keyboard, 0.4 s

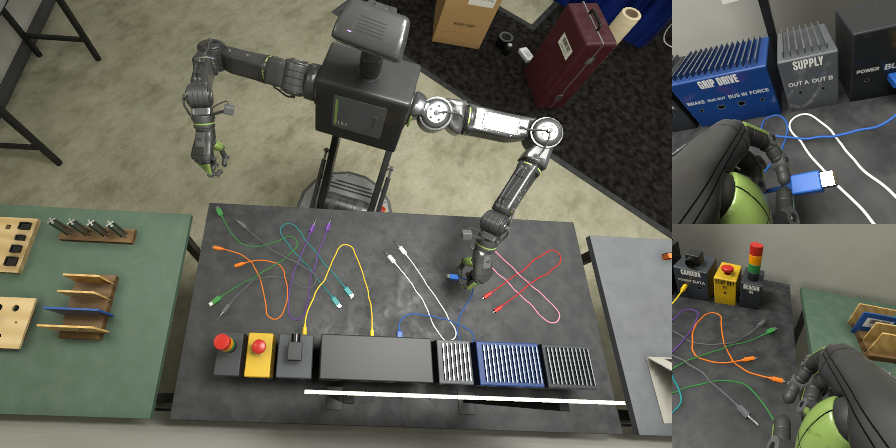R -288 1027 618, 35 93 -14, -35 -1 -94, 4, tips 17 33 106, 18 61 108, 6 44 74, -10 40 66, -21 39 59. L 458 1170 323, -37 92 -9, -25 0 97, 0, tips 17 -37 106, 22 -52 108, 6 -45 63, -10 -43 56, -22 -42 51. Base. Camera 1258, 5 92 40, 100 -6 0

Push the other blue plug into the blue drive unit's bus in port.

L> d37 f1 s42 q31 thumb 0 -1 0 index 0 1 -1
